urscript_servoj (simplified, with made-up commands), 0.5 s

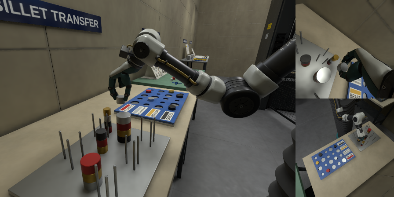R joints 26 16 95 2 -87 21, 547 -364 151, 0 0 -100, 92 -39 0, 26, tips 15 26 124, 23 67 125, 6 67 125, -10 42 56, -22 41 51. Torso joints 457. Base. Camera 406 158 339, 7 -94 -34, -100 -8 3
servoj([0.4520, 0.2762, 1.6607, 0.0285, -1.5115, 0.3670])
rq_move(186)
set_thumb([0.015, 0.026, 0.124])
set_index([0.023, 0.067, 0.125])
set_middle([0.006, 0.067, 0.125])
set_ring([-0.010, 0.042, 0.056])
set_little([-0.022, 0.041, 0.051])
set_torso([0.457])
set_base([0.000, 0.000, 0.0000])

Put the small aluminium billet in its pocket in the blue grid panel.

servoj([0.3146, 0.6194, 1.5616, 0.3664, -1.2803, 0.3966])
rq_move(227)
set_thumb([0.019, 0.054, 0.114])
set_index([0.021, 0.052, 0.120])
set_middle([0.005, 0.052, 0.119])
set_ring([-0.010, 0.043, 0.056])
set_little([-0.021, 0.042, 0.051])
set_base([0.000, 0.000, -0.0002])
